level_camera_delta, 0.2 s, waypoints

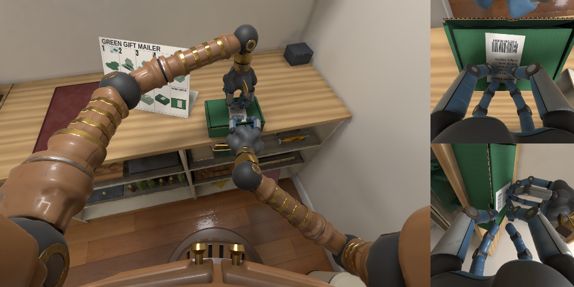R 114 592 468, 10 36 93, 65 -73 22, 30, tips 0 -25 179, 25 0 179, 0 24 178, -25 0 179. L 96 609 604, 0 100 0, -60 0 -80, 29, tips 0 25 179, 24 0 178, 0 -24 179, -24 -1 178. Base. Head 1 57. Camera 703, 0 84 54, 100 0 0

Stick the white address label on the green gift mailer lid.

R500500500500500500501t500500499i500500499m500500500r500500499 L499508500499500500506t500499500i500500500m498494503r493500503 B500500500
